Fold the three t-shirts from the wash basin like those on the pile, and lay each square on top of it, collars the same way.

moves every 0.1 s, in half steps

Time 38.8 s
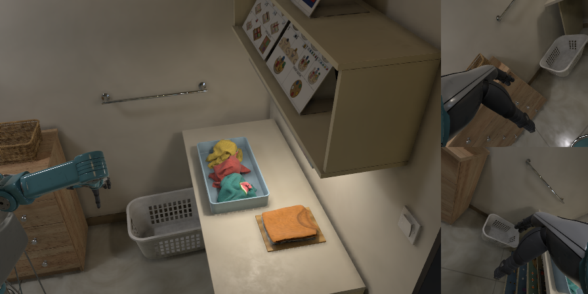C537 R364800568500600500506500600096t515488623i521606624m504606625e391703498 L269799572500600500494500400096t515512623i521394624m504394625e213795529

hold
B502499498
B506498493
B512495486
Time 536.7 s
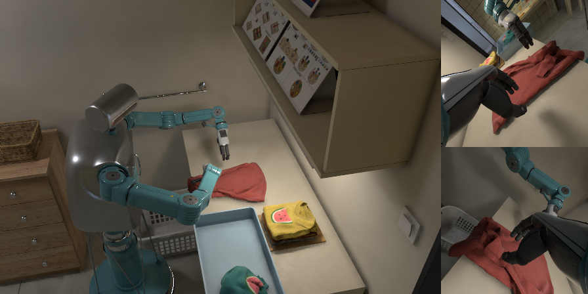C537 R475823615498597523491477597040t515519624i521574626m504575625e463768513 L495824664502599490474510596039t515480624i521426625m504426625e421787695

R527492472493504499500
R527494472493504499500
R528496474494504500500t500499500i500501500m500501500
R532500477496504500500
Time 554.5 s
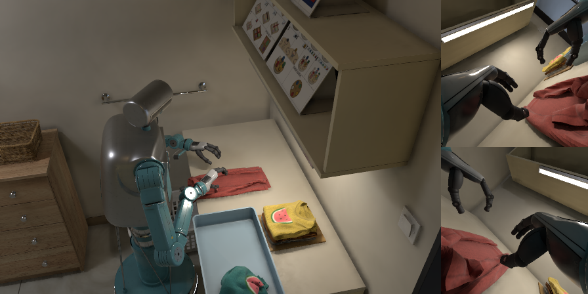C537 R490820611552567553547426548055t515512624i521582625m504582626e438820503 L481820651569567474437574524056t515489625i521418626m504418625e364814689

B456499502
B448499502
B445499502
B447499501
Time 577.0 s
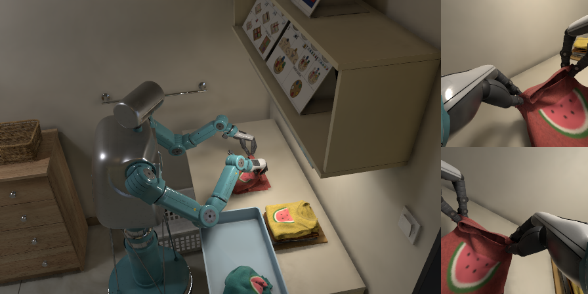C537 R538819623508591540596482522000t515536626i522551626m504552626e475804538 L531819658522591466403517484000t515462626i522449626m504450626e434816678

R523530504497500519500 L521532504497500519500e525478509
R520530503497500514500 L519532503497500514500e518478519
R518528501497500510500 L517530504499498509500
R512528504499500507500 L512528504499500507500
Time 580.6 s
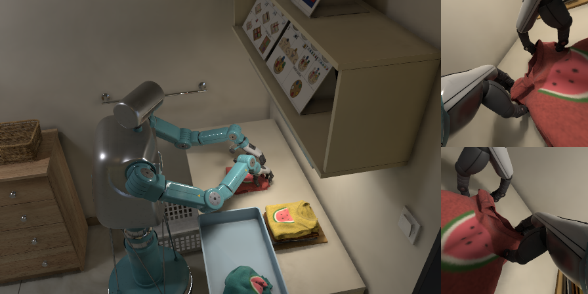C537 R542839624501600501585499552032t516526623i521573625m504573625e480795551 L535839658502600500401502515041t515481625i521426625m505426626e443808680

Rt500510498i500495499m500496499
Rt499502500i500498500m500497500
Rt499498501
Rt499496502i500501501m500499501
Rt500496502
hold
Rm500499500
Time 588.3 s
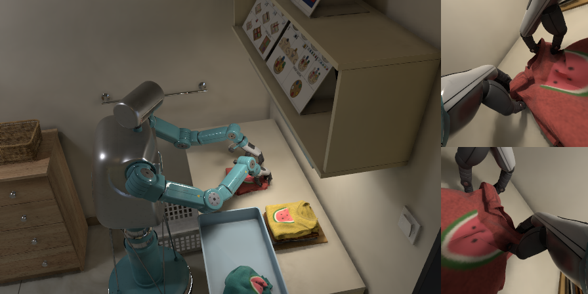C537 R542841624501600501585499552003t516540622i521558624m504560624e479796551 L534837659502600500401502515025t515473624i521432625m504434625e442808681

L498474494500496500500t500501500i500499500m500498500
L501474491500496500500t500507500i500493500m500493500
L500478489501496502500t500511500i500489500m500489500
L502488484501496502500m500490500
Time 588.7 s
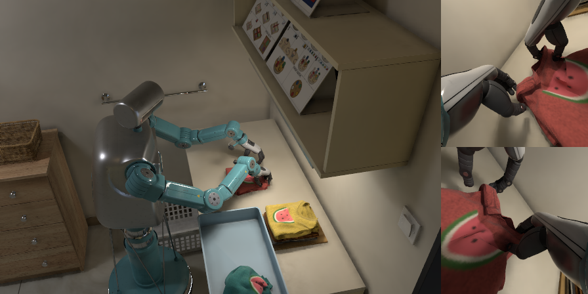C537 R542841624501600501585499552003t516540622i521558624m504560624e479796551 L534832657502600500401502512037t515479624i521426625m504427625e443807680

L502496484501496502500i500494500
L505504485500494500500
L505510485i500501500
L504516488500498500500i500501500
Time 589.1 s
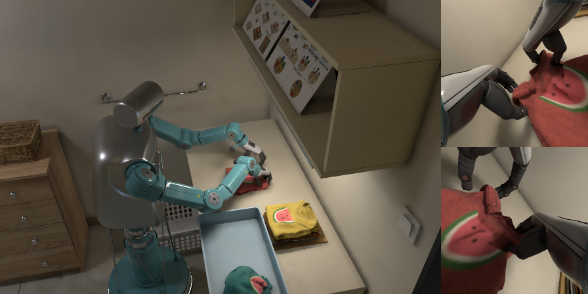C537 R542841624501600501585499552003t516540622i521558624m504560624e479796551 L534832654501600500400501509050t515486624i521421625m504421625e445807678

L504520494t500499500m500501500e499500503
L505526496
L504528499
L502518499
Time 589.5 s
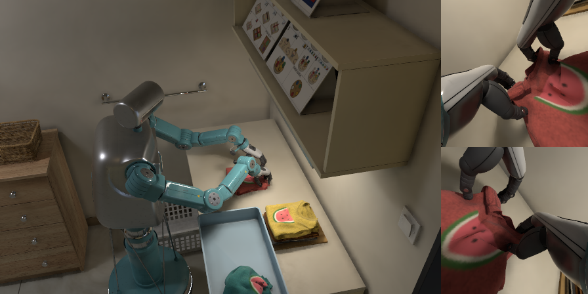C537 R542841624501600501585499552003t516540622i521558624m504560624e479796551 L535837653501600500400501509049t515485624i521421625m504421625e444807678

L500508500
hold
hold
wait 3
L503512501500498500500
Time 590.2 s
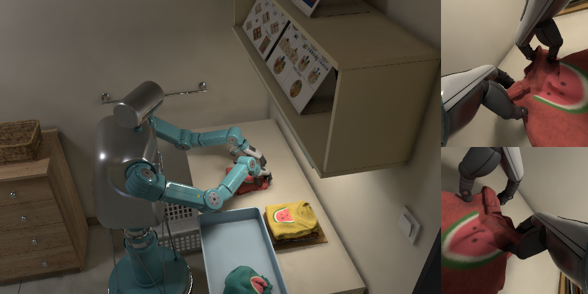C537 R542841624501600501585499552003t516540622i521558624m504560624e479796551 L535837653501600500400501509048t515485624i521421625m504421625e444808678

L503520501497498499500
L503518501
hold
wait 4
L500506500t501498500
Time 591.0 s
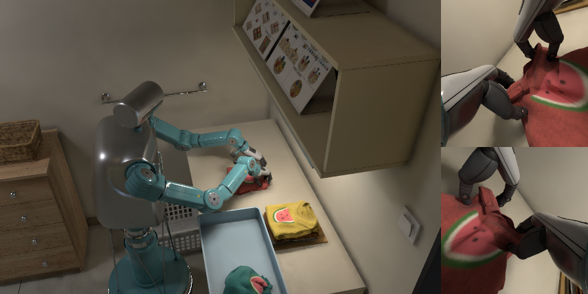C537 R542841624501600501585499552003t516540622i521558624m504560624e479796551 L535840653501600499400502508049t515485624i521421625m504421625e443808677

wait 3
Lt500499500
L503506501t501493500i500504500m500503500
Lt501486498i500508499m500505499
Lt501481497i499511498m500506498
Lt501483497i499510499m500506499
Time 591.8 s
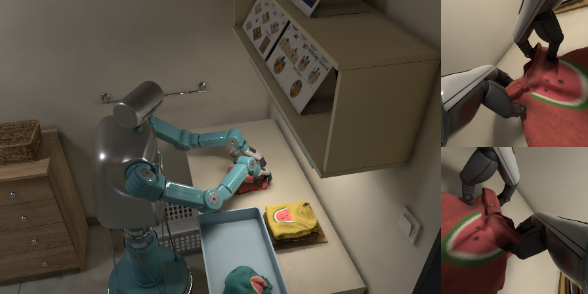C537 R542841624501600501585499552003t516541622i521558624m504560624e479796551 L535840653501600499400501508038t515479624i521427625m504425625e443808677

Lt501488498i500508499m500506499
L503504501m500505500
L503506501t500498500m500504500
Lt500502501i500500501
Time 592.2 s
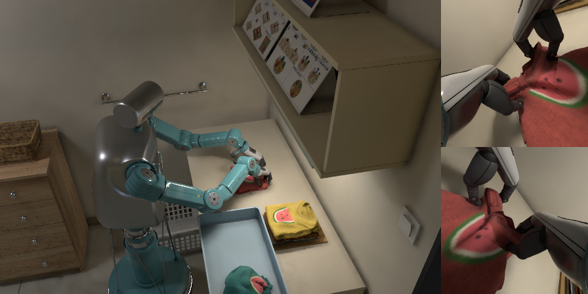C537 R542841624501600501585499552003t516540622i521558624m504560624e479796551 L535840653502600499400502508017t516466622i521436624m504432624e443808677

Lt499503502i500499501m500501501
Lt499504502
L500506500
L500508500m500501500
Lt500505501i500498501m500499500
L501508502t500507501i500497501
Lt500508501i500496500m500498500
Lt499508501
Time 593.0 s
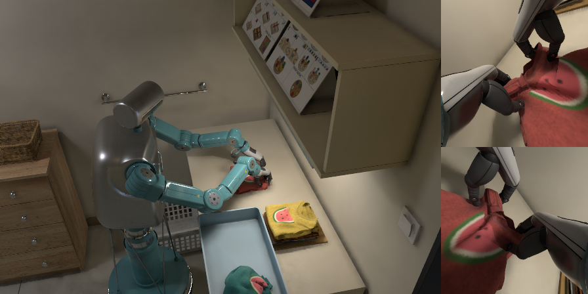C537 R542841624501600501585499552003t516540622i521558624m504560624e479796551 L536840653502600499400502508023t516470623i521432625m504432625e444808677

Lt499508501
Lt500502501
Lt500495499i500505499m500502499
L500506500t501488498i500509499m500504499
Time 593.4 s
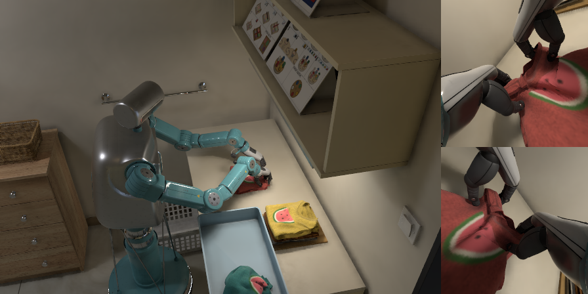C537 R542841624501600501585499552003t516540622i521558624m504560624e479796551 L536840653502600499400502508024t516471623i521431625m504431625e444808677

Lt501486497i500510498m500505499
Lt501488497m500504499
L503506501t501491497i500506498m500504499
L503506501t500493498m500504500
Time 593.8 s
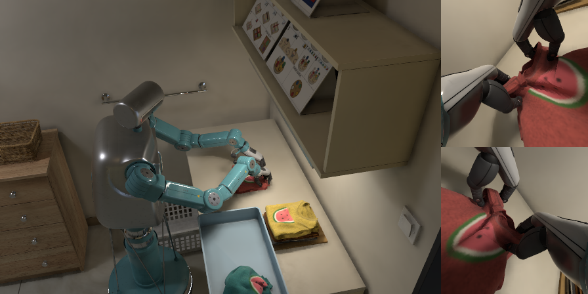C537 R542841624501600501585499552003t516541622i521558624m504560624e479796551 L536841653502600499400502508006t517460621i521440623m504437623e444808677

hold
L502506499i499504500m500503500
Lt500493498i499505499m500503499
Li500506499m500503499
L503506501m500503499
Lt500492497m500503499
Li499506498
Lm500503499
hold
hold
Lt501491497
hold
L503508501
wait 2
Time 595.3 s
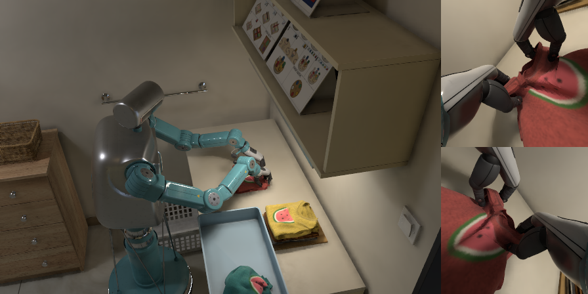C537 R542841624501600501585499552003t516541622i521558624m504560624e479796551 L536841653502600499400502508004t516460622i520442624m504440624e444808677

hold
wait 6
R500492500499500498500 L496492500502502499500
R499476498500500496500 L489478500503504497500
R499464498500500494500 L486468502503504497500m500503499
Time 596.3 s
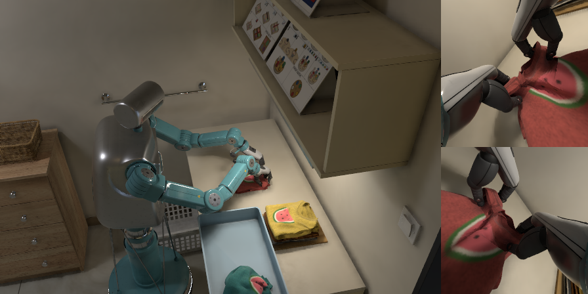C537 R542838624503600501585497552003t516541622i521558624m504560624e480796550 L535838653503600500401503510003t516459622i520442624m504440624e443808678

R497460497501502493500t501510497 L486464502502504495500
R492460497503502490500 L485462500503504492500
R488460496502500488500 L485462500504502488500i500507498
R483458494501500487500t501510496m500497499 L482460499504500488500
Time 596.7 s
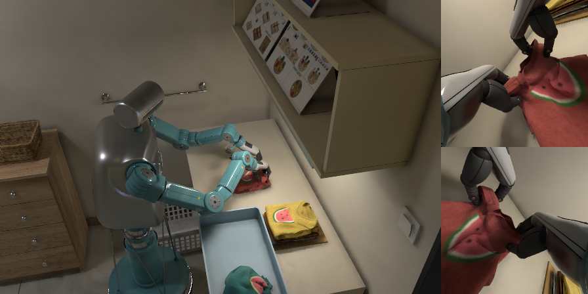C537 R540829623511599502585490552003t516541622i521558624m504560624e480796547 L532830653510599503401510512003t516459622i520442624m504441623e441809681

R481456495503500486500 L481460497503500486500
R481456495503500486500t501510496 L484460498503500486500t500491497m501503500
R481456495502500488500 L483462500504500488500
R481456497502500488500 L482460499502500488500
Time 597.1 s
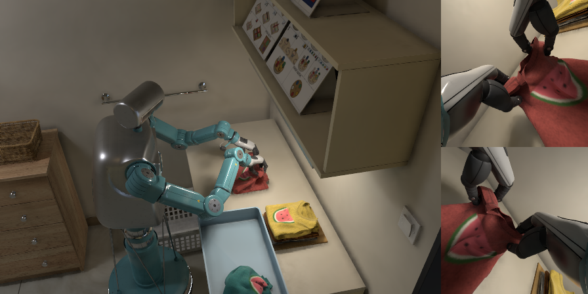C537 R536820622520598504584481551002t516541622i521558624m504559624e480797543 L529821653520598505403519512002t516459622i521442624m504441624e438811683

R481456495503500490500 L483458496503500490500m500503499
R481458495501500491500 L483458496501500491500t500490497i500508498
R481458495501500491500e506490489 L483458496501500491500
R479456496503500490500 L481458497501500491500m500504498
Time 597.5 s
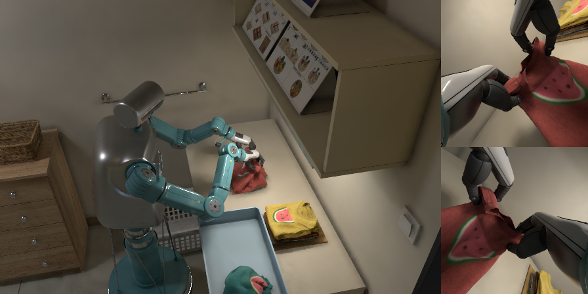C537 R533811621527596505582474551002t516541622i521558624m504559624e481796540 L525812652527596506404526512002t516459622i521442625m504441624e437811684

R479454496503500490500 L481456495503500492500t500489496i500509497
R481452497501500491500 L481456497503500492500m500505499
R484452498501500491500 L484458498503500490500
R484454498501500493500 L487458499501500491500
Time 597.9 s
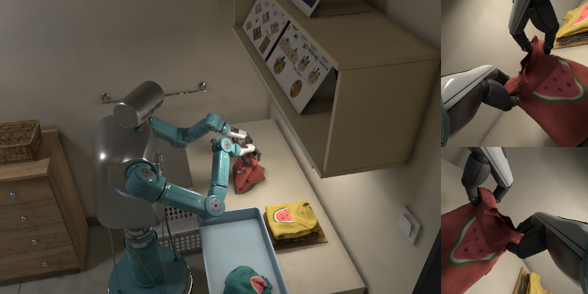C537 R529802621533594506580468551002t516541622i521558624m504559624e482794540 L522804651532594507406531513002t516459623i522442625m504442625e437810685

R486458497501500493500 L490456497501500493500
R490458497501500493500 L492456497501500493500t500488496i499509497
R492456497501500493500 L491456495501500493500
R490456497501500493500 L491456495501500493500m500505498
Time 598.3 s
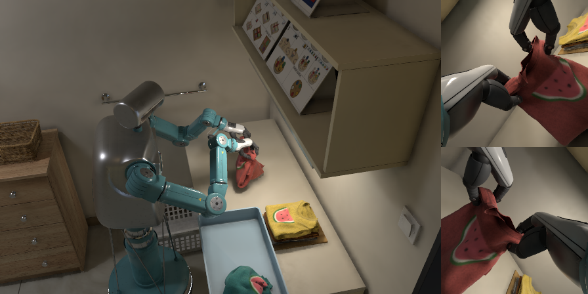C537 R527792620539592507578463550002t516541622i521558624m504559624e483792540 L520794651538592508408537513001t516458623i521442625m504442625e439808686

R488456498501500491500 L492458497501500493500i499510496
R490458497501500491500e511480500 L490460497501500493500
R491460499501500493500 L490458497503500490500i499511496
R490460497501500493500 L492458497503500490500
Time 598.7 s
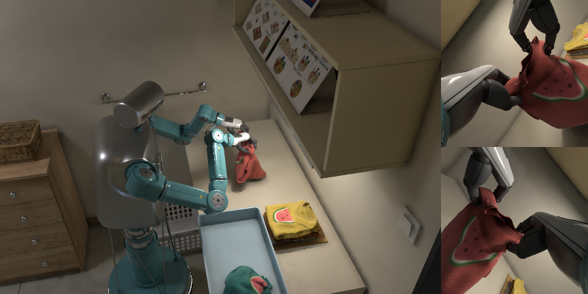C537 R525783620544589508576458550002t516541622i521558624m504559624e485788541 L518785650544589510411543513001t516458623i521442625m504442625e442805686

R489458500501498493500 L495458498501500493500t501488495
R489458500501500493500 L493458499501500493500
R489460500501500493500 L493462499501502493500
R493474499 L496476500
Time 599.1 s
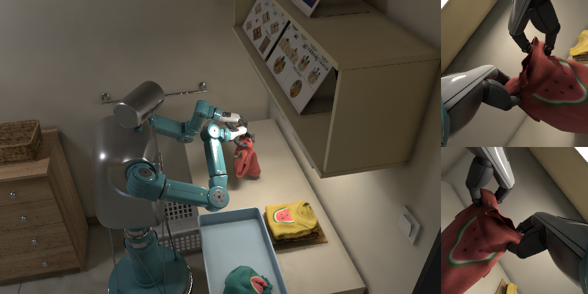C537 R523774620548587509573454550002t516542622i521558624m504559624e487785542 L517777650548587510413547515001t516458623i521442625m504442625e445802686

R499490498501500497500
hold
hold
hold
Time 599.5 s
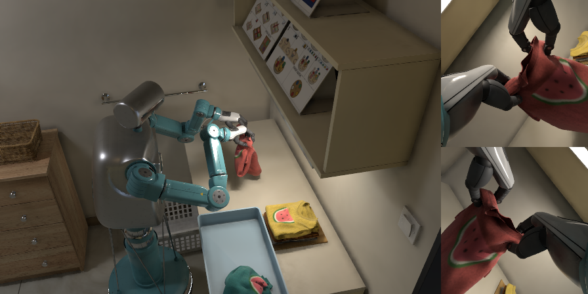C537 R523774619549587510573453549002t516542622i521558624m504559624e487784542 L517776650548587510413547515001t516458623i521442625m504442625e446801685

hold
hold
hold
hold
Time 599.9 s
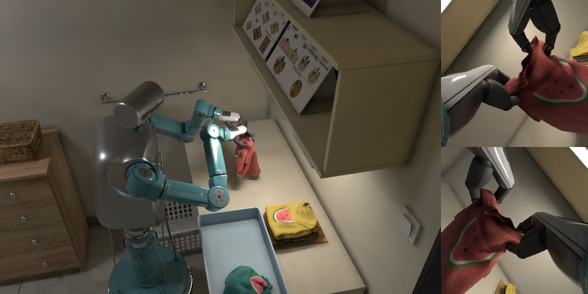C537 R523774619549587510573453549002t516542622i521558624m504559624e487784542 L517776650548587510413547515001t516458623i521442625m504442625e446801685

hold
hold
hold
hold
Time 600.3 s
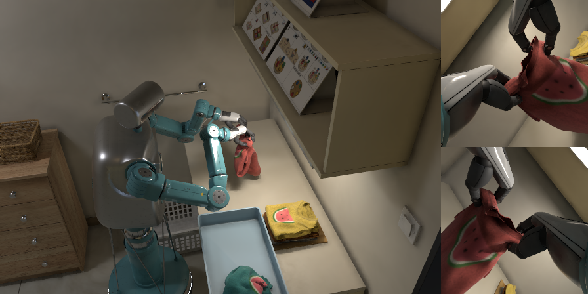C537 R523774619549587510573453549002t516542622i521558624m504559624e487784542 L517776650548587510413547515001t516458623i521442625m504442625e446801686

hold
hold
hold
hold
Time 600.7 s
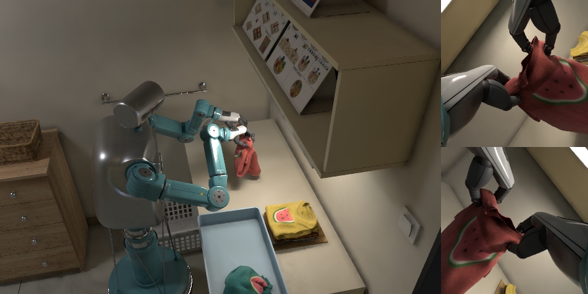C537 R523774619549587510573453549002t516542622i521558624m504559624e487784542 L517776650548587510413547515001t516458623i521442625m504442625e446801686

hold
hold
hold
hold
